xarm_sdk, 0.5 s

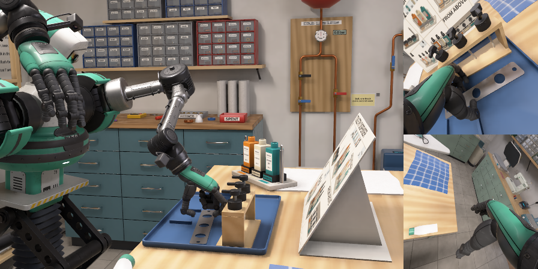R 427 -421 336, 0 0 -100, 91 -43 0, 96, tips 15 -12 123, 21 106 124, 4 106 125, -13 107 122, -28 104 102. L 516 -1 26, 0 0 -100, -97 -25 0, 27, tips 15 -18 107, 16 -76 107, 6 -43 74, -10 -40 66, -21 -39 60. Camera 964 -1091 435, -38 91 -16, 93 38 -2
right.set_servo_cartesian([426.5, -420.8, 335.8, 180.0, -0.2, 64.8])
right.set_gripper_position(850)
right.move_thumb(15.0, -12.0, 123.1)
right.move_index(21.1, 105.7, 124.2)
right.move_middle(4.0, 106.2, 125.3)
right.move_ring(-12.5, 106.7, 121.6)
right.move_little(-28.2, 104.4, 102.2)
left.set_servo_cartesian([516.3, -0.9, 26.5, 179.9, -0.1, -75.3])
left.set_gripper_position(238)
left.move_thumb(15.3, -18.0, 107.4)
left.move_index(16.1, -76.3, 107.4)
left.move_middle(6.2, -43.4, 74.1)
left.move_ring(-9.9, -40.0, 65.9)
left.move_little(-21.5, -39.0, 59.5)

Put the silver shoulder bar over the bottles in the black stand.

left.set_servo_cartesian([515.6, -1.4, 17.2, 179.9, -0.1, -75.3])
left.set_gripper_position(270)
left.move_thumb(15.5, -15.1, 106.8)
left.move_index(15.4, -78.4, 107.2)
left.move_middle(6.2, -43.6, 74.6)
left.move_ring(-9.9, -40.1, 66.6)
left.move_little(-21.1, -39.1, 59.3)
